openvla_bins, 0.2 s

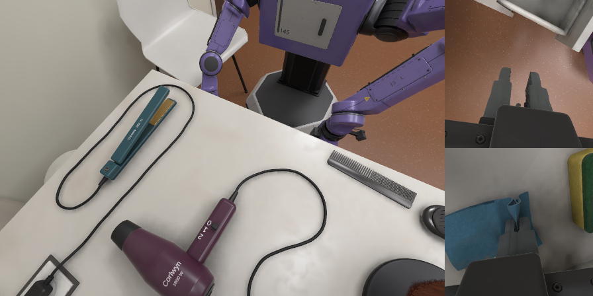R -23 87 1186, -3 64 76, -54 63 -56, 3. L 315 17 751, -9 51 86, 30 -81 51, 21. Camera 1241, -12 -44 -89

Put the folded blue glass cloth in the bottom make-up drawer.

128 128 128 128 128 128 12 128 128 128 128 128 128 57
